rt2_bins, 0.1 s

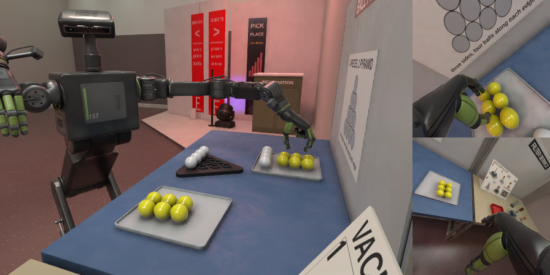R 336 -315 230, 0 0 -100, 100 0 0, 96, tips 15 -12 123, 21 106 124, 4 106 125, -13 107 122, -28 104 102. L 633 479 76, 2 1 -100, -90 -43 -2, 46, tips 15 -16 124, 24 -78 125, 6 -77 125, -10 -40 66, -21 -39 60. Base. Camera 1108 -406 377, -71 65 -27, 67 74 0

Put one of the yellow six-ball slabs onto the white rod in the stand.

0 128 128 128 128 128 128 0 128 128 128 128 128 128 128 128 128 128 128 128 128 128 128 128 128 128 128 128 128 132 128 128 128 128 128 128 128 128 128 128 128 128 128 128 128 128 128 128
